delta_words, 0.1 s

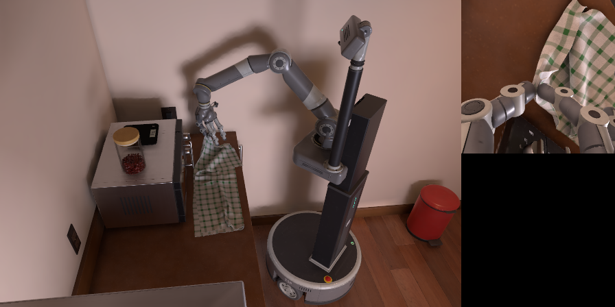R -145 1124 1529, 1 100 0, 77 -1 -64, 1, tips 0 -15 175, 30 100 174, 0 9 177, -30 100 173. Camera 2166, -1 64 77, 100 1 0

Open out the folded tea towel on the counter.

R left 20 down 12 away 7 ccw 2 close 1t500503499i500500500m500496498r500500500
